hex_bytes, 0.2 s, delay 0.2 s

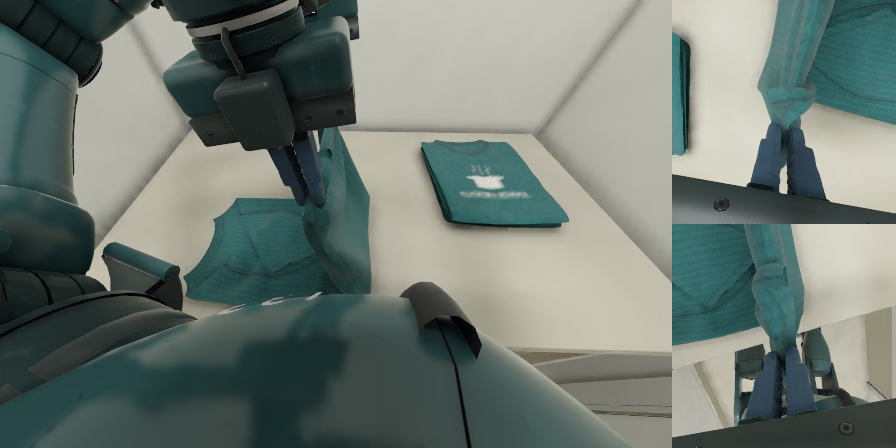R -27 157 166, 18 98 -1, 98 -18 -3, 6. L -12 158 373, 17 99 0, -99 17 4, 8. Base. Head 20 52. Camera 434, 0 79 62, 100 0 0

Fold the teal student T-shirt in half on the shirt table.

8017F9805800800800F627FB8077F6800800800F69800800800800800
